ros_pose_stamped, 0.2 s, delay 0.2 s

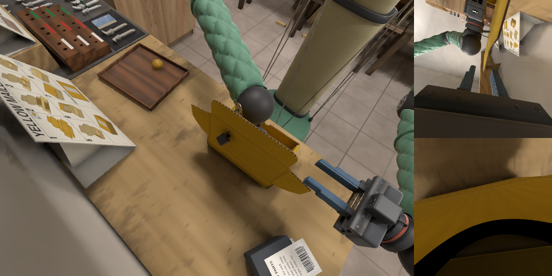R 732 121 43, 0 0 -100, 17 -99 0, 34. L 767 309 266, 13 -99 0, 99 13 -8, 34. Base. Camera 1007 244 612, -33 -32 -89, -76 65 5
right_pose: {position: {x: 0.7317, y: 0.1208, z: 0.0431}, orientation: {x: 0.996, y: 0.085, z: 0.001, w: 0.001}}
right_gripper: {position: 0.0336}
left_pose: {position: {x: 0.7665, y: 0.3092, z: 0.2660}, orientation: {x: 0.446, y: 0.550, z: -0.488, w: 0.510}}
left_gripper: {position: 0.0340}
base: {forward: 0.0000, left: 0.0000, turn_left: 0.000}

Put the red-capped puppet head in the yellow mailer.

right_pose: {position: {x: 0.7316, y: 0.1223, z: 0.0207}, orientation: {x: 0.996, y: 0.086, z: 0.002, w: 0.001}}
right_gripper: {position: 0.0005}
left_pose: {position: {x: 0.7666, y: 0.3099, z: 0.2657}, orientation: {x: 0.446, y: 0.550, z: -0.488, w: 0.510}}
base: {forward: 0.0000, left: -0.0001, turn_left: -0.001}
